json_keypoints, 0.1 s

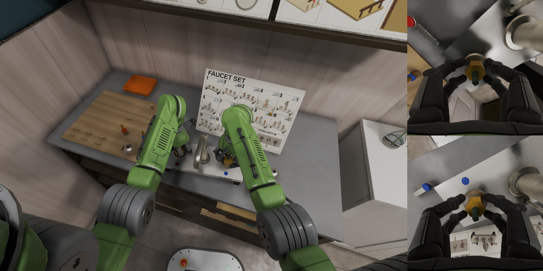R 487 -53 905, 0 0 -100, 49 87 0, 33, tips 18 -25 146, 18 24 147, -18 24 146, -18 -24 147. L 509 150 906, 0 0 -100, -71 -70 0, 33, tips 19 24 147, 18 -25 146, -18 -24 147, -18 24 147. Base. Head 6 55. Camera 105 8 1605, 57 6 -82, 10 -99 0
{"right": {"points": [487.4, -52.5, 1025.5, 474.3, -75.5, 905.5, 500.3, -29.6, 905.4], "thumb": [18.3, -24.6, 146.3], "index": [18.4, 24.1, 146.5], "middle": [-18.4, 24.0, 146.4], "ring": [-18.4, -24.0, 147.1]}, "left": {"points": [509.1, 149.7, 1025.6, 490.2, 131.9, 905.5, 527.7, 168.7, 905.6], "thumb": [18.7, 23.9, 146.8], "index": [18.4, -24.6, 146.3], "middle": [-18.4, -24.2, 146.5], "ring": [-18.4, 24.5, 146.7]}, "base": [0.0, 0.0, 0.000], "head": [0.103, 0.959]}

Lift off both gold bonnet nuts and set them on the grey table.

{"right": {"points": [487.4, -52.3, 1025.1, 476.6, -71.6, 905.2, 497.9, -33.0, 905.1], "thumb": [18.3, -20.4, 146.3], "index": [18.4, 19.2, 146.5], "middle": [-18.4, 19.1, 146.4], "ring": [-18.4, -18.1, 146.1]}, "left": {"points": [509.2, 149.3, 1025.3, 493.8, 134.7, 905.3, 524.3, 164.9, 905.3], "thumb": [18.7, 18.0, 146.8], "index": [18.4, -20.5, 146.3], "middle": [-18.4, -19.3, 146.5], "ring": [-18.4, 19.3, 146.7]}, "base": [0.0, -0.1, 0.000], "head": [0.102, 0.959]}
